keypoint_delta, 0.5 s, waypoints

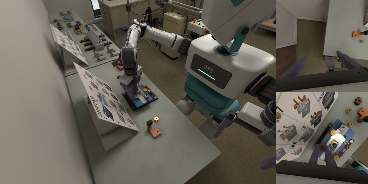R -54 556 499, 0 100 0, 55 0 83, 23. L 303 444 153, 0 100 0, -70 0 71, 128. Base. Camera 651, -4 73 68, 100 5 0

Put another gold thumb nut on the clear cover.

R500500500473500508527500492 L500500500 B500500500
